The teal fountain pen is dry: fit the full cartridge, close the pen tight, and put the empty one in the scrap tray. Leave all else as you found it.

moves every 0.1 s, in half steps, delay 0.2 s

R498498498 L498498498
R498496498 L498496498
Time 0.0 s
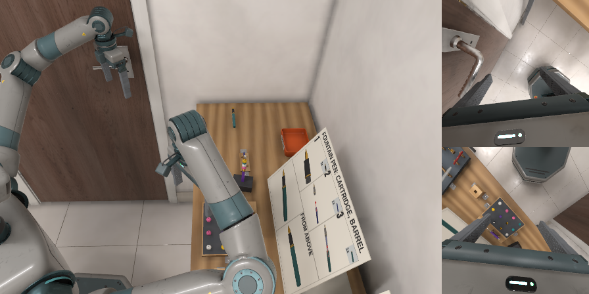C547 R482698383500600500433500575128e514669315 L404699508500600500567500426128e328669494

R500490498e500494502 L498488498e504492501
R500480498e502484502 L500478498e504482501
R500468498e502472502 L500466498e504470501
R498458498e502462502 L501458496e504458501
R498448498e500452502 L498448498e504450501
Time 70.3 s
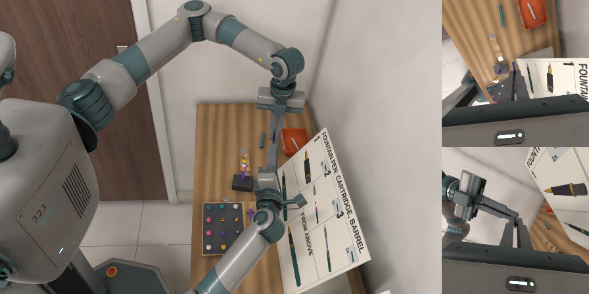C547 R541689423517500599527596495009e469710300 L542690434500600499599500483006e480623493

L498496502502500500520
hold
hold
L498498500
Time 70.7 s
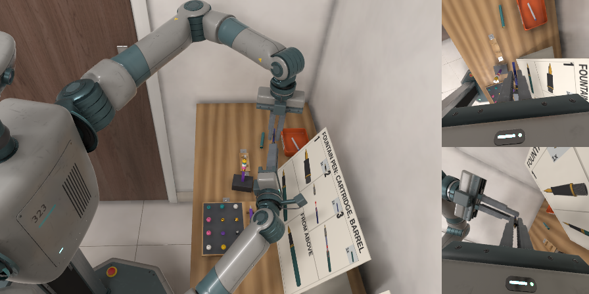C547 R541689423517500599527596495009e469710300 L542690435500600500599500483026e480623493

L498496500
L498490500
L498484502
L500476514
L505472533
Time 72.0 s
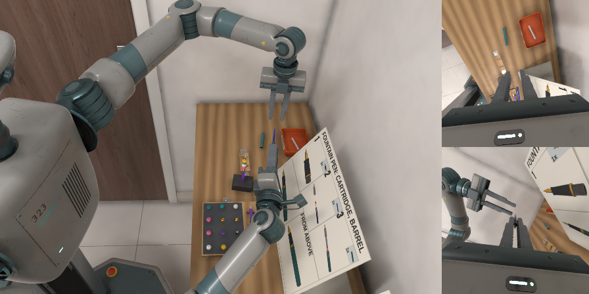C547 R541689423517500599527596495009e469710300 L546689458500600499599500483026e470626500

L486612567
L485618558502500500509
L486622550
L487622543502500498505
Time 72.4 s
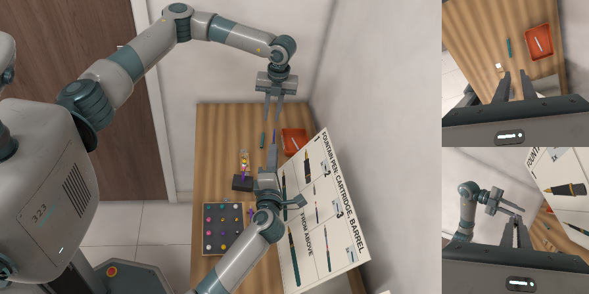C547 R541689423517500599527596495009e469710300 L544706471500600499599500483026e465632503

L488618535
L490608527500500498500
L493584517e515512494
L494558509
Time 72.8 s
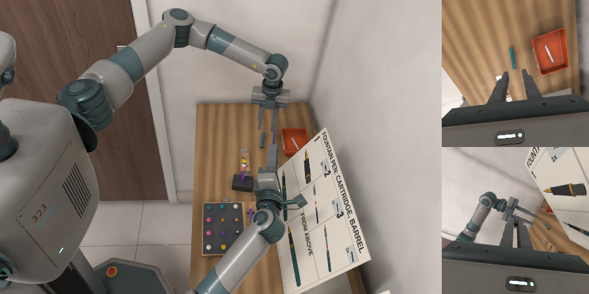C547 R541689423517500599527596495009e469710300 L542726478500600500599500483036e464636503

L497530504
hold
hold
hold
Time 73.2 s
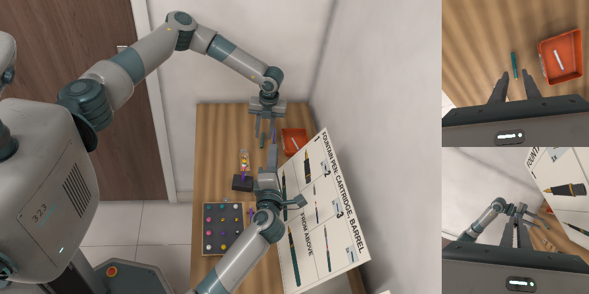C547 R541689423517500599527596495009e469710300 L542736480500600500599500483036e466637502

hold
L496502497
L496510497
L496520497
L498526500
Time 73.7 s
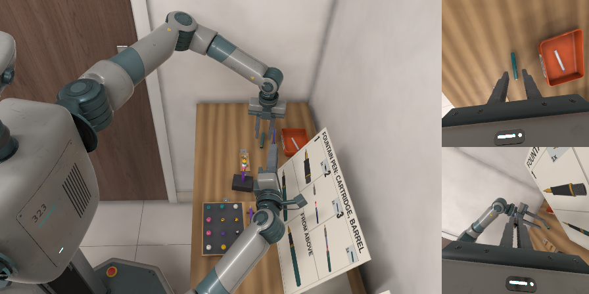C547 R541689423517500599527596495009e469710300 L542737480500600500599500483036e466637502

L498528500
L498524500
L498520498
L498516498
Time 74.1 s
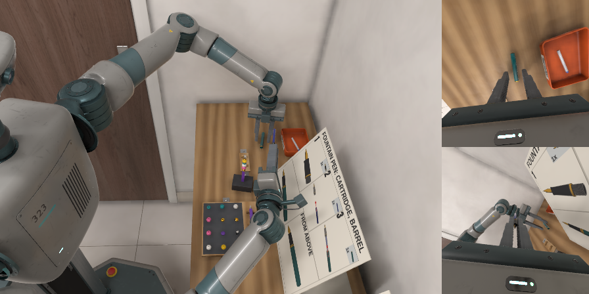C547 R541689423517500599527596495009e469710300 L542741480500600500599500483036e467638501

L498510498
L498506498
hold
hold
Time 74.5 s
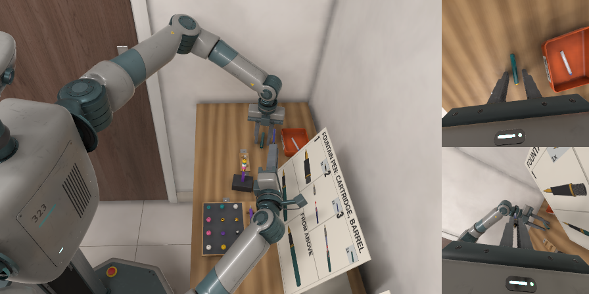C547 R541689423517500599527596495009e469710300 L542744480500600500599500483036e468639501

hold
L498498500500500500464
hold
hold
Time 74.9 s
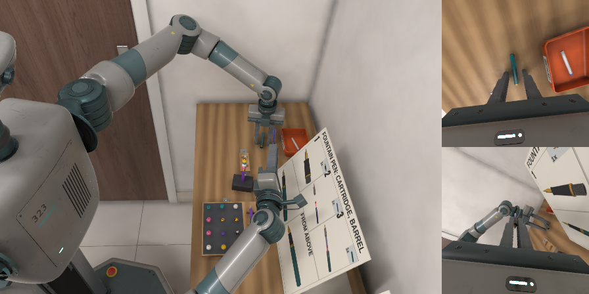C547 R541689423517500599527596495009e469710300 L542745480500600500599500483034e468639501

hold
L496494497
L496488497
L498474498
L499450494
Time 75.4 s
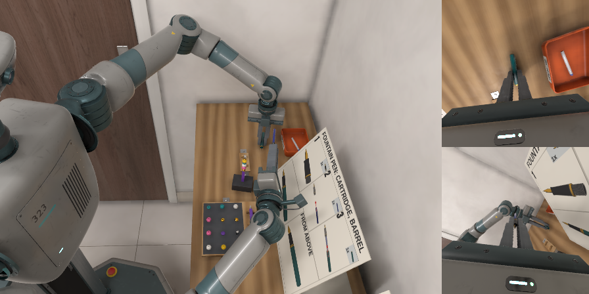C547 R541689423517500599527596495009e469710300 L542744480500600500599500483012e468639501

L500424488
L501396480
L502378472
L506368462
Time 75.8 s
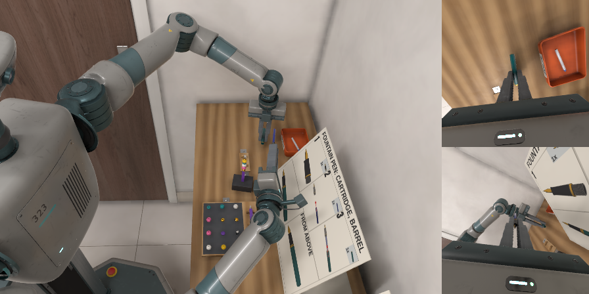C547 R541689423517500599527596495009e469710300 L542734478500600500599499483011e465637502

L507366455
L508366447e520468489
L510370439e529464484
L511376431e538464480
